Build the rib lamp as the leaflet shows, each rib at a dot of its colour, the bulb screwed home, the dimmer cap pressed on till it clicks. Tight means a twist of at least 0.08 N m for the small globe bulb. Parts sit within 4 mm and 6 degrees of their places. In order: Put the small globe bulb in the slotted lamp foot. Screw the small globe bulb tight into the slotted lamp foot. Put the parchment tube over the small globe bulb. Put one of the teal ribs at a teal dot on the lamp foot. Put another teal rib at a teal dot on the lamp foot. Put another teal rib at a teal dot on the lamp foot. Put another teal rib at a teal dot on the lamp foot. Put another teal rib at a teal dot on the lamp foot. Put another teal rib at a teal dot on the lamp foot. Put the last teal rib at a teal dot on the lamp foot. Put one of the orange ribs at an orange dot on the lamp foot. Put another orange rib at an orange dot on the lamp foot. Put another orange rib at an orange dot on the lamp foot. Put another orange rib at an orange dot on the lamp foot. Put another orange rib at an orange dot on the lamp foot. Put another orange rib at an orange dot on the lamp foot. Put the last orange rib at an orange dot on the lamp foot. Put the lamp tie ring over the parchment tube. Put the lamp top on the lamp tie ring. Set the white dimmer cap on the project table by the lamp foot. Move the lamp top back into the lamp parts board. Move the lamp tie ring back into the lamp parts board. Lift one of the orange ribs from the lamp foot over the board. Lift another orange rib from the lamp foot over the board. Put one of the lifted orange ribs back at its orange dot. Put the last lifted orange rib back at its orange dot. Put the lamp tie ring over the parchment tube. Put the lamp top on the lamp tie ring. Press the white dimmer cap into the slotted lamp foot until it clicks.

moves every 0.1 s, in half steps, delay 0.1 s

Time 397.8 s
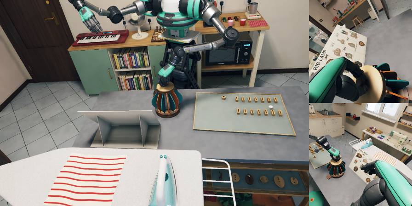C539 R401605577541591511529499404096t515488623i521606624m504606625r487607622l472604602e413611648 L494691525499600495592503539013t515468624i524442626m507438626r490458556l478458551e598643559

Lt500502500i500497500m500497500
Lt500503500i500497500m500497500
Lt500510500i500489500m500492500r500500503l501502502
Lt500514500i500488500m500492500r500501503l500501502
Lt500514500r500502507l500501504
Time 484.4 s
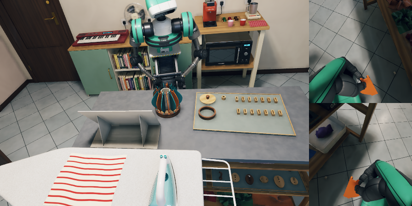C539 R472809611544586473412547503000t516540623i516554624m507545563r490543556l478541551e427734692 L525808611453585475414450490000t516459624i517446625m506455563r490457556l478458551e576732684

R501546501e497546500 L500546500e503548494
R500542500e497546500 L500544500e504548496
R500540500e497546500 L499540501e504548496
R500540500e496546499 L500540500e503548497
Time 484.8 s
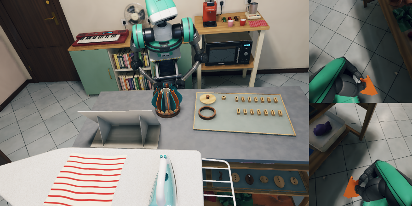C539 R472818612544586474412547503000t516540623i516554624m507545563r490543556l478541551e427744692 L525817611453585475414450490000t516459624i517446625m506455563r490457556l478458551e577742683

R500544500e496546499 L499544501e503550497
R500544500t500508497e491548497 L500544500e504550496
R500544500e489548495 L500544500e504552496
R500544500e487548493 L500542500500498500500e504552496
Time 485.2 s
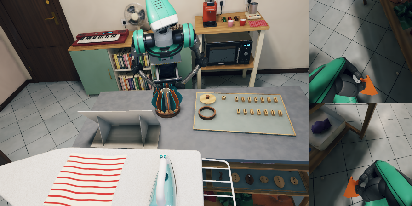C539 R472826612544586473412546503000t516540623i516554624m507545563r490543556l478541551e426751691 L524825611453585475414450490000t516459624i517446625m506455563r490457556l478458551e577749683

R501544501e490548493 L501544501e504552496
R501542501501500499500e491548497 L500542500e506552497
R500542500e494550497 L500544500e506552497
R499544499e496550499 L500544500e504552496
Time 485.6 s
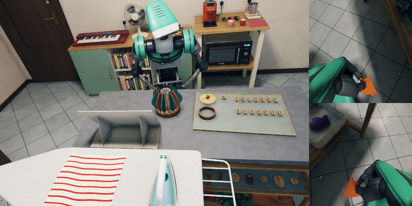C539 R472836612545586474412547503000t515540623i516554624m507545563r490543556l478541551e423763690 L524835611453585475414450489000t516459624i517446625m506455563r490457556l478458551e579763682

R500544500e496550499 L501544499e506552497
R500542500e496550499 L501542499e506552497
R500542500e494550500 L500542500e506552497
R501542499e496550499 L500542500e506552497
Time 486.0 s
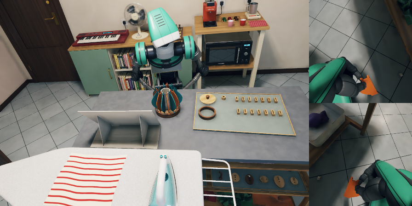C539 R472845612545586474412547503000t515540623i516554624m507545563r490543556l478541551e423774690 L525844611453585475414450489000t516459624i517446625m506455563r490457556l478458551e580773682

R501542499497500500500e496548499 L500540500e506552497
R501536499e494548500 L499536499e506552497
R501530499e494548500 L500530497e507552496
R500522497e496540499 L500524497e506542497
